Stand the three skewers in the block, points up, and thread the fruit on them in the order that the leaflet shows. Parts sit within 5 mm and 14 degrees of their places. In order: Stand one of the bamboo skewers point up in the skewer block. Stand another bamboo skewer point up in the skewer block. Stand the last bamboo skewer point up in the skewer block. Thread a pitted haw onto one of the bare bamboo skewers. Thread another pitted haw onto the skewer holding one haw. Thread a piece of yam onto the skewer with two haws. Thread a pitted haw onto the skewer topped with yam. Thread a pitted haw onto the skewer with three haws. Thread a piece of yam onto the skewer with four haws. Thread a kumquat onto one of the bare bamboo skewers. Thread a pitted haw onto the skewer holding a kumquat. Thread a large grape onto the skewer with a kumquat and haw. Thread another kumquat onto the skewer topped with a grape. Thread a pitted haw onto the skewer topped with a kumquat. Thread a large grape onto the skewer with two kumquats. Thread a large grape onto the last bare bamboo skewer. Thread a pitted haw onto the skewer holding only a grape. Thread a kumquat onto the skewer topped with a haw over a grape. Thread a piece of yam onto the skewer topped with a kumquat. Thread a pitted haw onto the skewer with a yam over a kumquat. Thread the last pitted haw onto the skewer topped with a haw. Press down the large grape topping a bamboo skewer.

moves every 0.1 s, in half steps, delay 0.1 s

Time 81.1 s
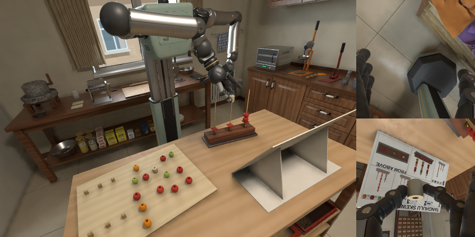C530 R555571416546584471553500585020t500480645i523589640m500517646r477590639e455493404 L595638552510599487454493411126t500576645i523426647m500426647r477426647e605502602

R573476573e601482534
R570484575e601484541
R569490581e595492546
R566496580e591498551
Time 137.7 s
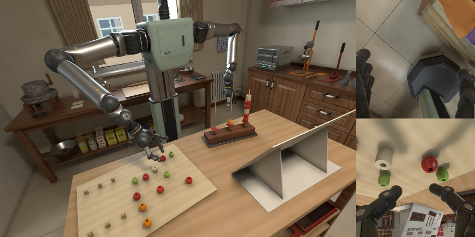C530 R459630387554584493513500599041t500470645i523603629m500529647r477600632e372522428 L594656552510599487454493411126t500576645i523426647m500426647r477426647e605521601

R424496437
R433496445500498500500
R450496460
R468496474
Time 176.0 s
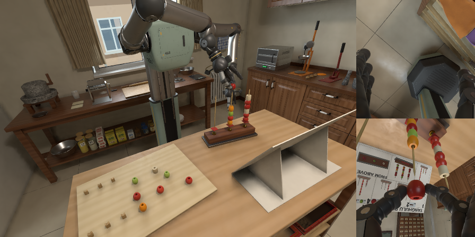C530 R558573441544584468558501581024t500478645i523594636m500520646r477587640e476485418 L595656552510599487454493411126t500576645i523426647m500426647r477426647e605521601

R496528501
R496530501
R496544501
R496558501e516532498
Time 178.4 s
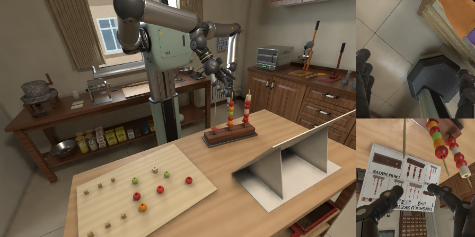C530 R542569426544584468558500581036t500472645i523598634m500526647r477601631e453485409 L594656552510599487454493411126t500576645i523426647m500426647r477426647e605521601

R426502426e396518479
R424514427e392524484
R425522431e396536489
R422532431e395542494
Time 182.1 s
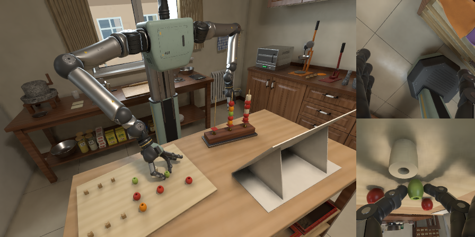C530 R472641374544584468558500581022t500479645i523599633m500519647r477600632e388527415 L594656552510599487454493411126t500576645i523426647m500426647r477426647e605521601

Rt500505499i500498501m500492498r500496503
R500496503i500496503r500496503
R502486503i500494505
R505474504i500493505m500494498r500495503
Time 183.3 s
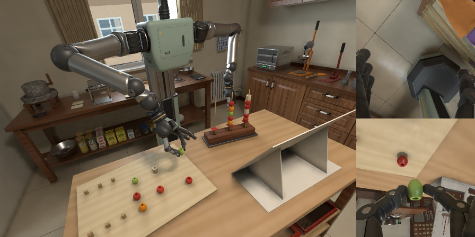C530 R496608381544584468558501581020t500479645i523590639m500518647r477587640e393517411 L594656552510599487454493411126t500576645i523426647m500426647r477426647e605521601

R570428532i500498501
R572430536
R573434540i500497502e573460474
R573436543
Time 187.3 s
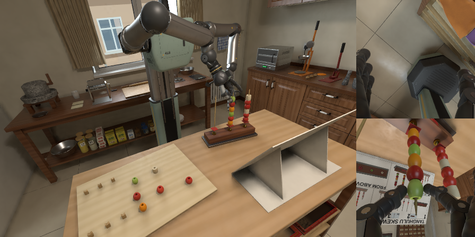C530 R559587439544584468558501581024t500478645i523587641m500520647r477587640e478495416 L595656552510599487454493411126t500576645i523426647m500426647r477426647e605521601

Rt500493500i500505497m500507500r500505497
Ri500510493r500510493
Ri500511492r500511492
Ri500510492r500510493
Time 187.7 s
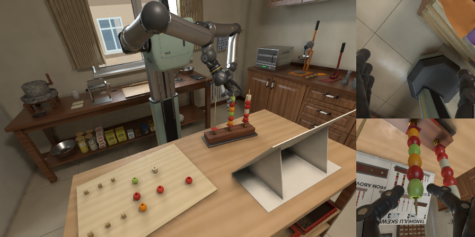C530 R559587439544584468558501581037t500472645i523596634m500526647r477596634e478495416 L595656552510599487454493411126t500576645i523426647m500426647r477426647e605521601

Ri500507494
Rr500504497
hold
R497496502r500501499
R492486506i500501499
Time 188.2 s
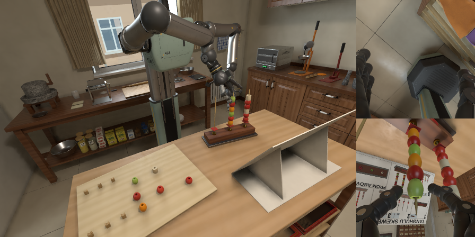C530 R559587439544584468558501581038t500471645i523602630m500527647r477602630e478494416 L595656552510599487454493411126t500576645i523426647m500426647r477426647e605521601

R486472508
R474448505r500502498
R463432498t500501500r500502498
R448436471
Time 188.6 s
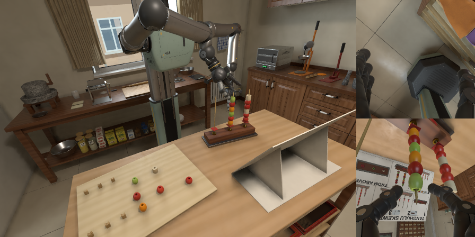C530 R555579440544584468558501582038t500471645i523602629m500527647r477601631e473488416 L595657552510599487454493411126t500576645i523426647m500426647r477426647e605521601

R439448446500498500500e410474471
R432468426500496500500e389490463
R426486416500494500500e375510462
R423500418500492500500e369526466
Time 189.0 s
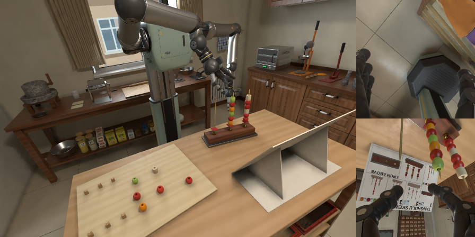C530 R542570427545584469556501583037t500472645i523602629m500527647r477601631e450486408 L594656552510599487454493411126t500576645i523426647m500426647r477426647e605521601

R417508420500492500500e367534478
R416516428500492500500r500503497e370538488
R415522431500492500500e372540500
R410530435500492500500
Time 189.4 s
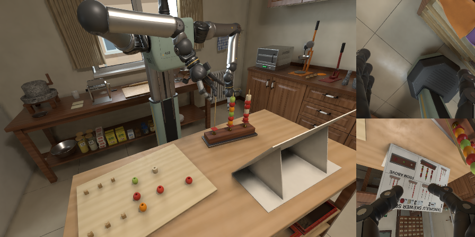C530 R523573409547584472550500586037t500472645i523602629m500527647r477601631e421494405 L594656552510599487454493411126t500576645i523426647m500426647r477426647e605521601

R408534439500492500500
R406536443500492500500
R407540447500492500500
R409544453500492500500
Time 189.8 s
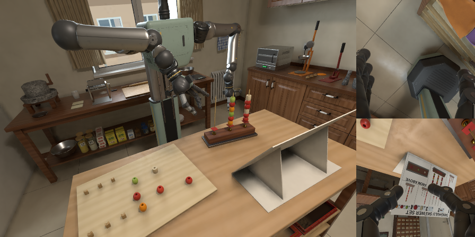C530 R506580397548584475546500589037t500472645i523602629m500527647r477601631e395505411 L594656552510599487454493411126t500576645i523426647m500426647r477426647e605521601

R407546457500492500500
R407548460500492500500
R407552463500490500500
R408556465500490500500
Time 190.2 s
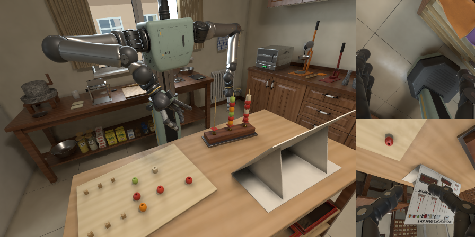C530 R486591388550584479540500592037t500472645i523602629m500527647r477601631e377514422 L594656552510599487454493411126t500576645i523426647m500426647r477426647e605521601

R407558467498492501500
R407560470498492501500
R408560475499492498500
R409560476499492498500
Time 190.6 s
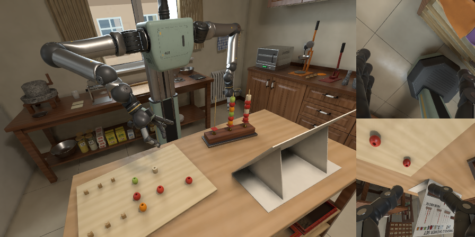C530 R464605380552584482533500595037t500472645i523602629m500527647r477601631e368518432 L594656552510599487454493411126t500576645i523426647m500426647r477426647e605521601

R407562477500492500500
R411562479500494500500
R412564477500496500500
R420558478
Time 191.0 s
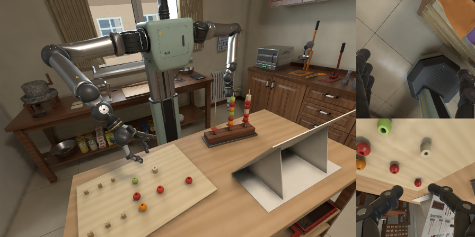C530 R446618375553584485528500596037t500472645i523602629m500527647r477601631e365520436 L594656552510599487454493411126t500576645i523426647m500426647r477426647e605521601

R430550478498498501500
R447536483
R466522488
R486508495
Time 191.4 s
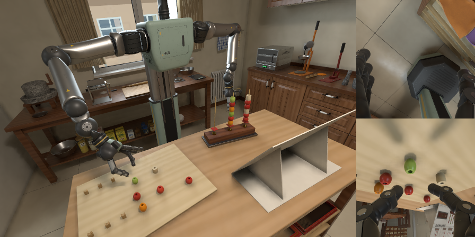C530 R433628371553584485527500596037t500472645i523602629m500527647r477601631e366521435 L594656552510599487454493411126t500576645i523426647m500426647r477426647e605521601

hold
hold
hold
R498498501
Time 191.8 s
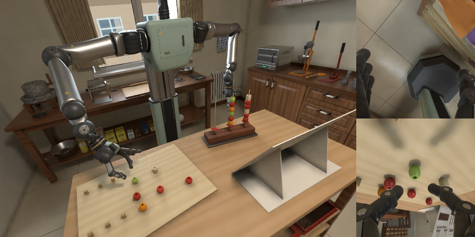C530 R432629370552584485527500596037t500472645i523602629m500527647r477601631e366521435 L594656552510599487454493411126t500576645i523426647m500426647r477426647e605521601

R504502499
R513510498
R520526497
R523548497
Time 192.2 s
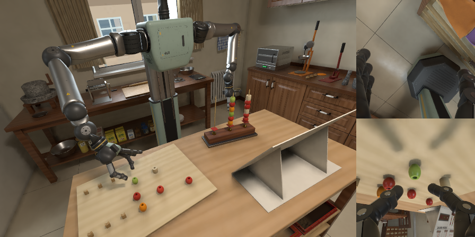C530 R435633369552584485527500596037t500472645i523602629m500527647r477601631e368521432 L594656552510599487454493411126t500576645i523426647m500426647r477426647e605521601

R519556498t500505500m500496500r500502498
R510542500t500506500m500494500
R501524502t500506500
Rt500506500m500494500
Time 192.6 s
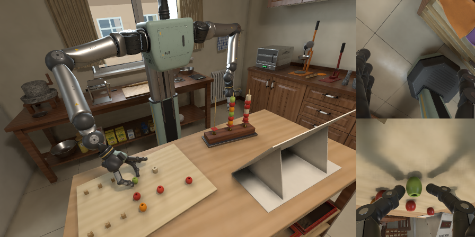C530 R437641369552584485527500596026t500477645i523602629m500521647r477600632e373525426 L594656552510599487454493411126t500576645i523426647m500426647r477426647e605521601

Rt500502499m500498499
Rt500505498i500497503m500492497r500501499
Rt500502500i500501500m500498500r500503497
Rt500502500i500500501m500498500r500503498
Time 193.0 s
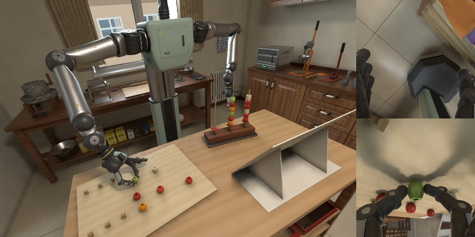C530 R437641369552584485527501596021t500480645i523602630m500518646r477599632e373525426 L594656552510599487454493411126t500576645i523426647m500426647r477426647e605521601

Rt500504499i500497503m500495499r500501499
Ri500495505m500494498r500498502
R501492502t500505499i500494505m500493498r500494504
R502482503i500495504r500494505
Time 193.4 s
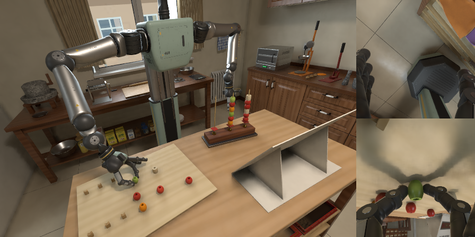C530 R437640369552584485527501596019t500481645i523596635m500518646r477596634e373524427 L594656552510599487454493411126t500576645i523426647m500426647r477426647e605521601

R516466508t500504499i500497502r500494504
R533450517r500493505
R555438526i500501499r500496503
R567436535r500496503
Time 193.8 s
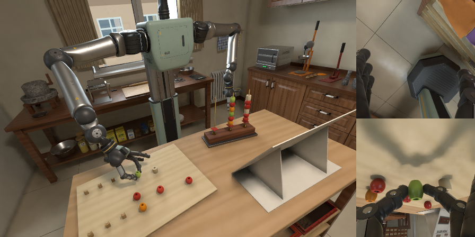C530 R444631372552584485527501596019t500481645i523591639m500518646r477591638e370522430 L594656552510599487454493411126t500576645i523426647m500426647r477426647e605521601

R577438539
R579442541i500503498r500499500
R579444541
R581442541
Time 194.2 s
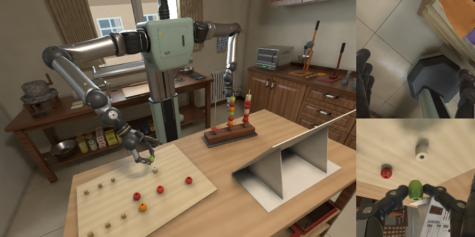C530 R463617381552584485527501596019t500481645i523592638m500518646r477589639e370520430 L594656552510599487454493411126t500576645i523426647m500426647r477426647e605521601

R581444544r500498501
R583446547
R581446547e530488467
R579448548e539484463
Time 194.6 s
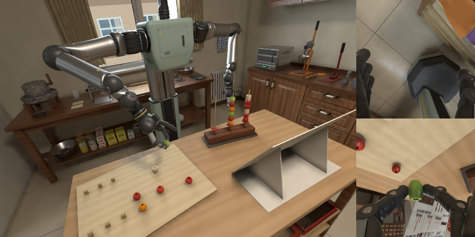C530 R481605391552584484527501596019t500481645i523593637m500518646r477587640e375519424 L594656552510599487454493411126t500576645i523426647m500426647r477426647e605521601

R579448548
R580448550
R577448549
R577446552
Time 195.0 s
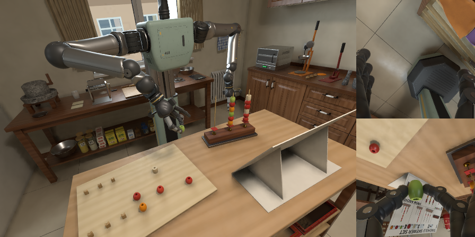C530 R497596400552584485527501596019t500481645i523593637m500518646r477587640e387516415 L594656552510599487454493411126t500576645i523426647m500426647r477426647e605521601

R576450553
R575448556e583464460
R572450556
R571450557
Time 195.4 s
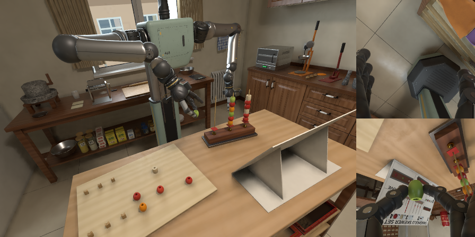C530 R513585412552584485527501596019t500481645i523593637m500518646r477587640e404509407 L594656552510599487454493411126t500576645i523426647m500426647r477426647e605521601

R572450561
R568450564
R564454564e601454491
R554458562e589454498
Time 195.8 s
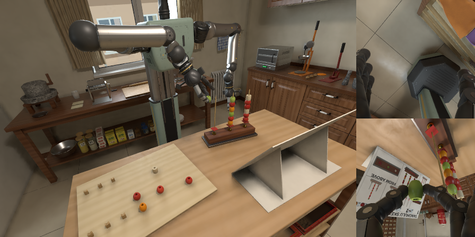C530 R528575425552584485527501596019t500481645i523593637m500518646r477587640e426500403 L595656552510599487454493411126t500576645i523426647m500426647r477426647e605521601

R540466550e570466502
R524478535e545478503
R509488518
hold
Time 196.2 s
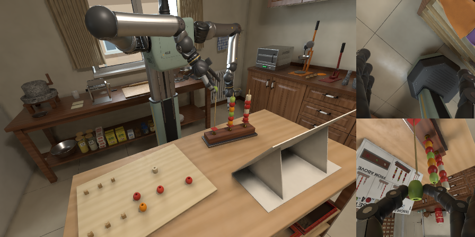C530 R535570433552584485527501596019t500481645i523593637m500518646r477587640e437494404 L595657552510599487454493411126t500576645i523426647m500426647r477426647e605521601

hold
R497500500
hold
hold
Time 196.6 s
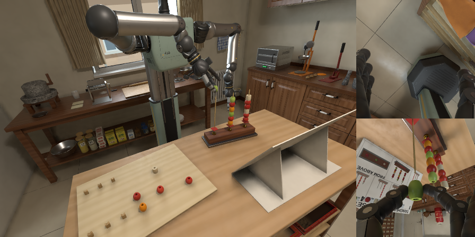C530 R535570433552584485527501596019t500481645i523593637m500518646r477587640e437494404 L594656552510599487454493411126t500576645i523426647m500426647r477426647e605521601

R501508502
R504518499
R504526499
R500532500
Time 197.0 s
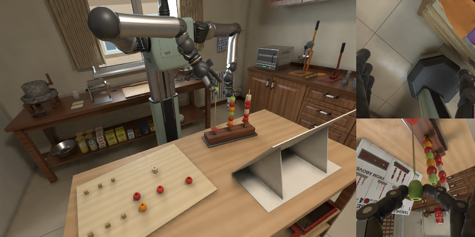C530 R537574433552584485527501596019t500481645i523593637m500518646r477587640e439497403 L595656552510599487454493411126t500576645i523426647m500426647r477426647e605521601

R497536500
R496542501
R494560502
R492584503e502558493
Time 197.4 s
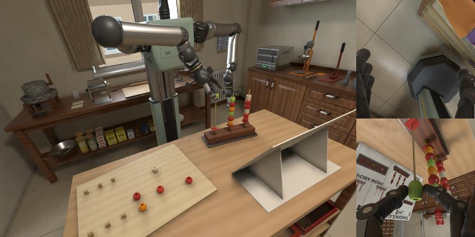C530 R536584433552584485527501596019t500481645i523593637m500518646r477587640e440504402 L595656552510599487454493411126t500576645i523426647m500426647r477426647e605521601

R493594500e502564493
R494594499e500564497
R493600500e497570500
R493598500e495572504
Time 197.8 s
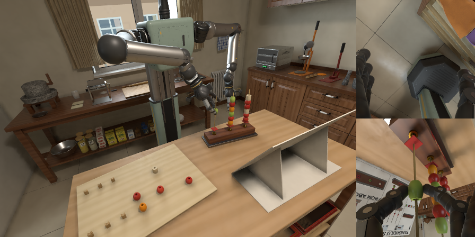C530 R536605433552584485527501596019t500481645i523593637m500518646r477587640e440518401 L594657552510599487454493411126t500576645i523426647m500426647r477426647e605521601

R494584499e492562503
R496570501t500503499m500495499e495548504
R496546501t500501500m500498500
R496528501t500499500m500501500
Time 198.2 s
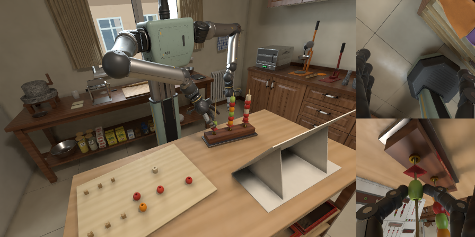C530 R535621433552584485527501596020t500481645i523593637m500518647r477587640e440529402 L595656552510599487454493411126t500576645i523426647m500426647r477426647e605521601

R497512500
Rt500499500
Rt500498500m500501500
Rt500497500m500503500
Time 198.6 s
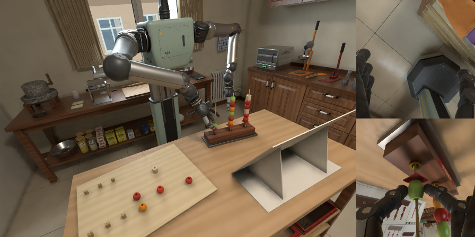C530 R535622433552584485527501596023t500479645i523593637m500520647r477587640e439530403 L595656552510599487454493411126t500576645i523426647m500426647r477426647e605521601

Rt500493500i500503498m500507500r500505497
R496498501t500493500i500506495m500507500r500510493
R486500501i500505496r500512492
R470500500r500510492
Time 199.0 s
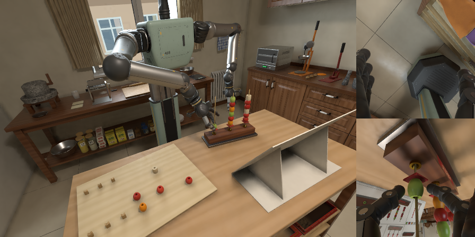C530 R534622433552584485527501596035t500473645i523596635m500526647r477595635e438530403 L595656552510599487454493411126t500576645i523426647m500426647r477426647e605521601

R445498494i500504497r500506495
R424498482i500504496r500503497
R411502462t500498500i500504496m500502500e395486507
R409506446i500504497e388482515
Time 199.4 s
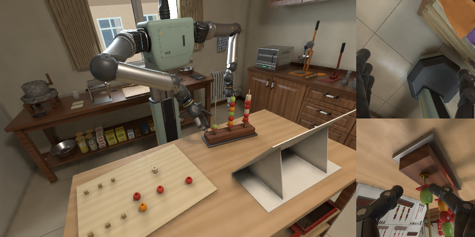C530 R518623427552584485527501596039t500471645i523600631m500528647r477599633e422529403 L594656552510599487454493411126t500576645i523426647m500426647r477426647e605521601

R412506437
R416506436
R419506433
R418506432r500504496
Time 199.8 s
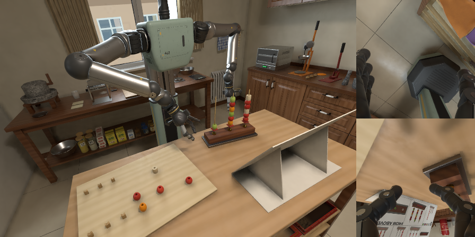C530 R502624414552584485527501596041t500470645i523603629m500529647r477599632e399526409 L594656552510599487454493411126t500576645i523426647m500426647r477426647e605521601

R420506430e425484537
R421506429e438482534
R423506428e447486533
R423506428e456492531
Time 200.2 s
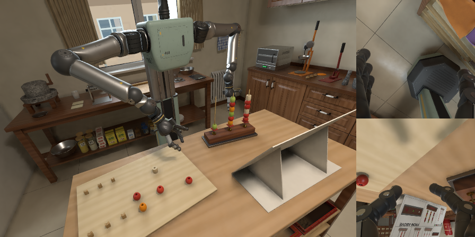C530 R485625399553584485527501596041t500470645i523603629m500529647r477599632e384523417 L594656552510599487454493411126t500576645i523426647m500426647r477426647e605521601

R422506426e463494528
R423504428
R423504428
R423504425
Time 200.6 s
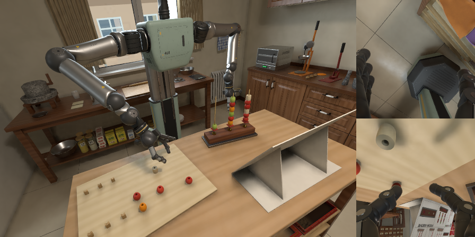C530 R468627383553584485527500596041t500470645i523603629m500529647r477599632e377522423 L594656552510599487454493411126t500576645i523426647m500426647r477426647e605521601

R425502424
R426502426
R425504424
R426504423
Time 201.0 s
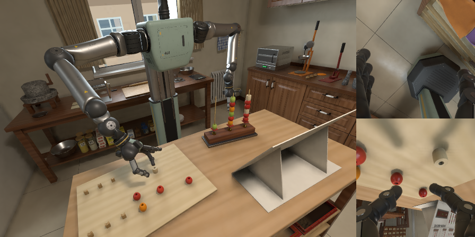C530 R452628366553584485527500596041t500470645i523603629m500529647r477599632e375522424 L594656552510599487454493411126t500576645i523426647m500426647r477426647e605521601

R432504431e516500485
R440504440e520498483
R456502458
R472500476
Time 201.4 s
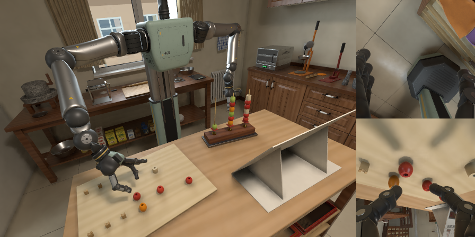C530 R439629352553584485527500596041t500470645i523603629m500529647r477599632e379522421 L594656552510599487454493411126t500576645i523426647m500426647r477426647e605521601

R488498491
hold
hold
R500498503
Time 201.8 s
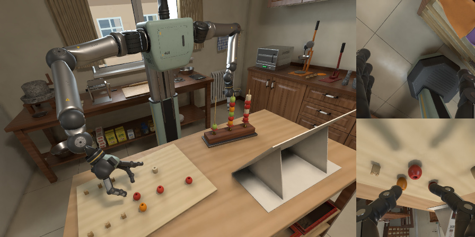C530 R438629351552584485527501596041t500470645i523603629m500529647r477599632e379522421 L594656552510599487454493411126t500576645i523426647m500426647r477426647e605521601

hold
R506502501
R515510496
R522526496
R524546495
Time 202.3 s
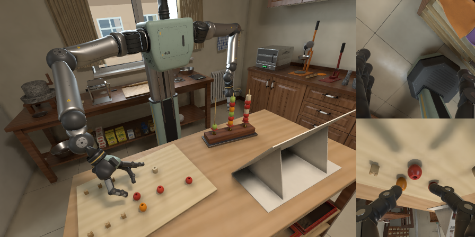C530 R440631350552584485527500596041t500470645i523603629m500529647r477599632e382523419 L594656552510599487454493411126t500576645i523426647m500426647r477426647e605521601

R518554497t500504500m500496500r500504497
R509542498t500506500m500494500
R501524502
R498508504t500506500m500494500
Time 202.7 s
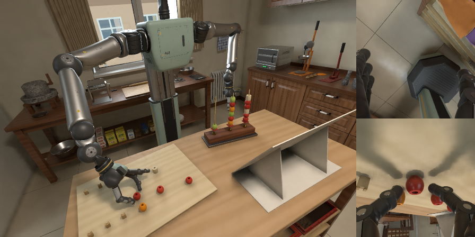C530 R443641349552584485527500596034t500473645i523603629m500525647r477602630e387528416 L594656552510599487454493411126t500576645i523426647m500426647r477426647e605521601

R497500502t500506500m500494500
Rt500504499i500498501m500494499r500499501
Rt500505498i500495505m500493497r500495504
Rt500506498i500494505m500491497r500494505
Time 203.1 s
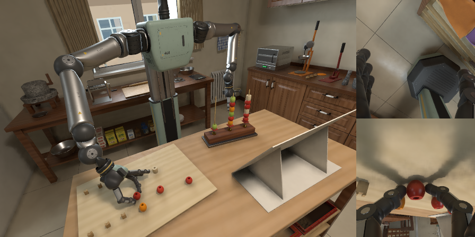C530 R443641350552584485527501596026t500477645i523601630m500521647r477602630e387528416 L594656552510599487454493411126t500576645i523426647m500426647r477426647e605521601

Ri500494505r500494505
Ri500494505r500494505
R500490503i500493505r500494505
R502478503i500495503r500496503
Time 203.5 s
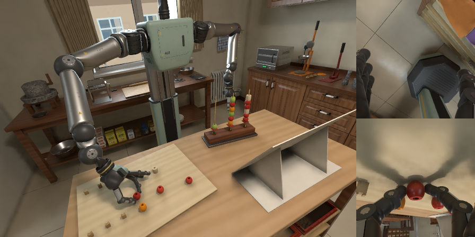C530 R443641350552584485527500596025t500478645i523595636m500520646r477595636e387528416 L594656552510599487454493411126t500576645i523426647m500426647r477426647e605521601

R512460513i500498501r500499500
R529444528i500498501
R546434541i500496502
R560430552
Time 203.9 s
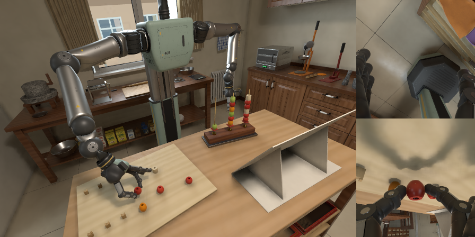C530 R449630355552584484527501596025t500478645i523589639m500520646r477589640e381523420 L594656552510599487454493411126t500576645i523426647m500426647r477426647e605521601

R566434558
R571440557
R575444559e497482500
R574446562
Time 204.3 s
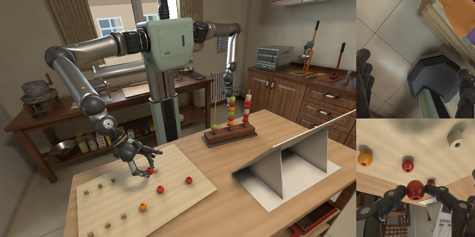C530 R462618365552584484527501596025t500478645i523586640m500520646r477589640e378519422 L594656552510599487454493411126t500576645i523426647m500426647r477426647e605521601

R576446563
R573448563
R576446563
R577448562
